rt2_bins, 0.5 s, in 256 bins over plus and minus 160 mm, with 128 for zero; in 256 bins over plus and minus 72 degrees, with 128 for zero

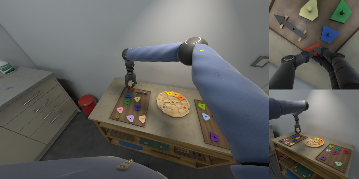R 767 309 61, 0 0 -100, -65 76 0, 0, tips 0 -13 176, 15 9 177, -15 9 177. Base. Camera 135 29 708, 66 25 -70, 35 -94 0

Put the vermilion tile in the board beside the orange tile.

0 128 87 163 128 127 118 255 128 128 128 128 128 128 128 128 128 128 128 128
